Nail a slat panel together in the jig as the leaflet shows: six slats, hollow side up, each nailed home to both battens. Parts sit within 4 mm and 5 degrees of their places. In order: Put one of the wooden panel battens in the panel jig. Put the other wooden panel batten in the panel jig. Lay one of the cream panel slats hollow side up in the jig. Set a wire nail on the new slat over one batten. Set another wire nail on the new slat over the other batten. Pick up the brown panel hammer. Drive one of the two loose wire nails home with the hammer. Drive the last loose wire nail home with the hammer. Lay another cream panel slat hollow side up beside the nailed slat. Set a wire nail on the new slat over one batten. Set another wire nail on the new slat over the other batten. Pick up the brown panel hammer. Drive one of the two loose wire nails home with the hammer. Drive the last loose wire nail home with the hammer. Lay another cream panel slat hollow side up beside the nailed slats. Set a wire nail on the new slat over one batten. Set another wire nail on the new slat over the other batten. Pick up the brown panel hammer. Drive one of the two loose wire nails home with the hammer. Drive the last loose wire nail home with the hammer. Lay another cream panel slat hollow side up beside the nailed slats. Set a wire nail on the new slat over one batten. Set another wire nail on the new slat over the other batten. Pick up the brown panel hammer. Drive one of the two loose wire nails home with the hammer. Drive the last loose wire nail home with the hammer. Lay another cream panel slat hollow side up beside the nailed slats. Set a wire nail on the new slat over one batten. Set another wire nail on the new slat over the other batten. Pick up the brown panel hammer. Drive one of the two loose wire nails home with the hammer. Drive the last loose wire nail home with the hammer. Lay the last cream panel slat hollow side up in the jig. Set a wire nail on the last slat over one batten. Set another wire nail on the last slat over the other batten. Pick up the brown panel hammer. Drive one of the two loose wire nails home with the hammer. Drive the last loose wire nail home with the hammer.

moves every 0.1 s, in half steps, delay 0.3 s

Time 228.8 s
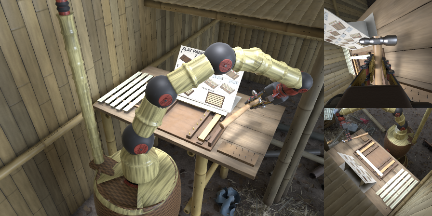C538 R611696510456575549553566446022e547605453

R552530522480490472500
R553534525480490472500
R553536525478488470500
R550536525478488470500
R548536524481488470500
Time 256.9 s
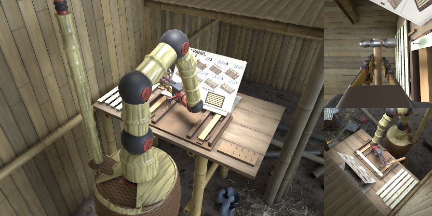C538 R498699565440500580503600502022e510601475

R486628501476498479500
R497548503496500499500
R513342488530500524500
R511314475530500521500
R499410477516498509500
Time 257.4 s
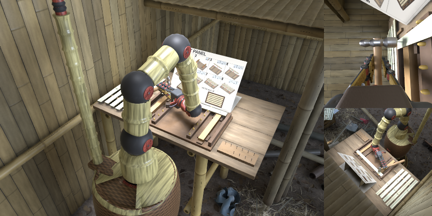C538 R497708566440504580505600499023e513607480

Re514508518
hold
R504498501503500500500
hold
R498492493
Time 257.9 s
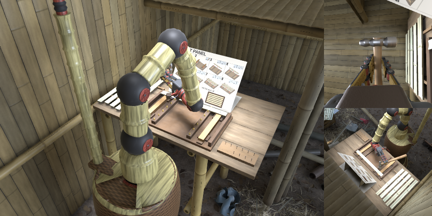C538 R498682563441485579493599513022e509599473

hold
hold
hold
R497496497
R492516501497500495500
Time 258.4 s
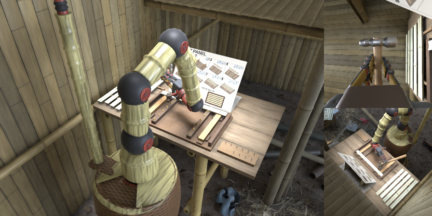C538 R499683563441484579493599514022e509599474

R487628515475500480500
R486710522460502470500
R499554504491502495500
R509358481524500518500
R502448486503500503500
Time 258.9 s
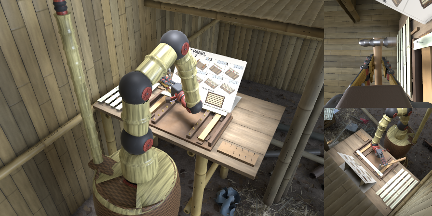C538 R497693565440494580499600507022e511602477

R488628505475498480500
R498548506496500499500
R512364489525500520500
R501446487503500503500
R484626500476498479500
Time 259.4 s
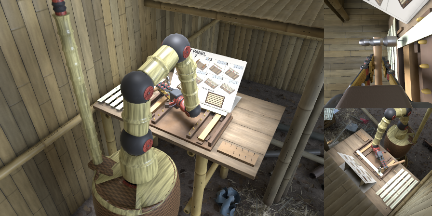C538 R496709566440504580505600499023e513607480

R495546503496500499500
R514364491527500521500
R504448490503500503500
R486628501476500479500
R495546503496500499500
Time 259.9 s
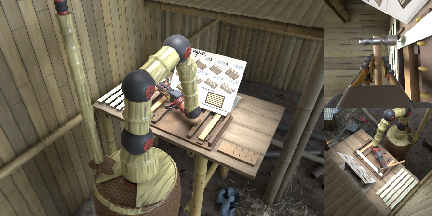C538 R496707566440501580503600501022e513608481

R512364489527500521500
R504448490503500503500
R486626501476500479500
R495546503497500497500
R512364489525500520500
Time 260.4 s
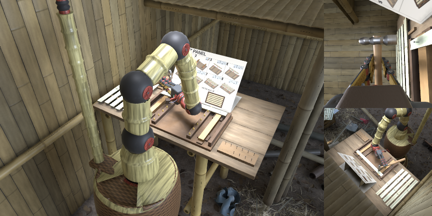C538 R497692565441492580497600507022e510603477

R504448490503500503500
R486626501476498479500
R496546502497500497500
R513364488525500520500
R502448489503500503500
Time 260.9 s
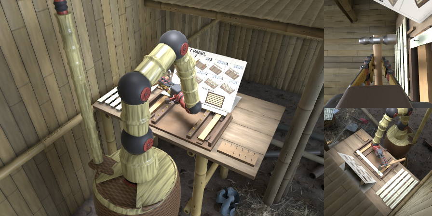C538 R495701564440501580503600501022e509602475

R486626504476498479500
R495546503496500499500
R515342486530500524500
R511314472528500522500
R500410479517498507500
